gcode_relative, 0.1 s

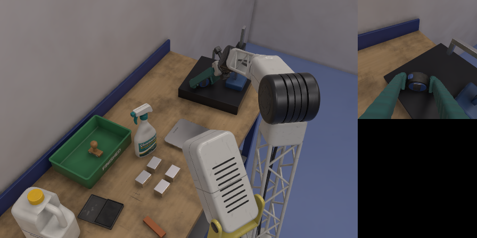R 892 -67 96, 64 5 -77, 7 -100 0, 71. Camera -412 449 1224, 68 -20 -71, -27 -96 2

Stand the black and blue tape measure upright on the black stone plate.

G91 G1 X0.0 Y0.0 Z0.0 A0.0 B0.0 C0.0 S92.0
